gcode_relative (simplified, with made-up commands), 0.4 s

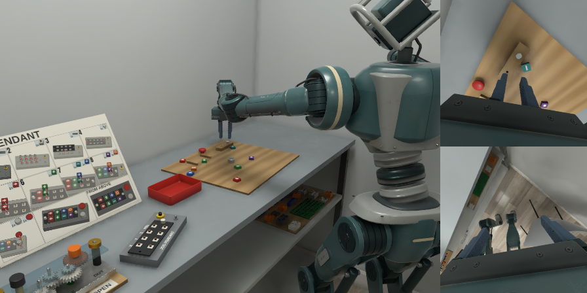R 358 -212 205, 0 0 -100, 0 -100 0, 110. L 584 396 72, -1 0 -100, -39 -92 1, 27. Base. Camera -919 695 549, 93 -17 -33, -18 -98 0

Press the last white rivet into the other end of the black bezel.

T2 G91 G1 X32.6 Y-15.4 Z-16.0
